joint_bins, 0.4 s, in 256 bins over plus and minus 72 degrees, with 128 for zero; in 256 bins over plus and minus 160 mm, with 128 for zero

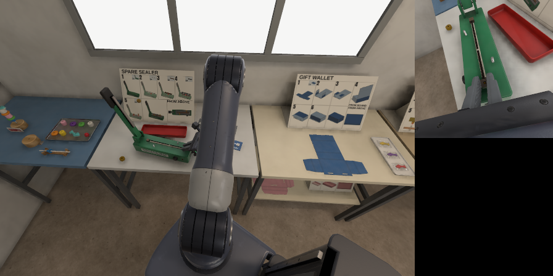R joints 62 59 101 81 51 25, 402 -276 828, 72 27 -63, 36 -93 0, 13. Torso joints 530. Base. Camera -13 90 1551, 39 -51 -77, -80 -60 0

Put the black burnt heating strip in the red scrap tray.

128 123 130 125 129 132 14 128 128 128 128
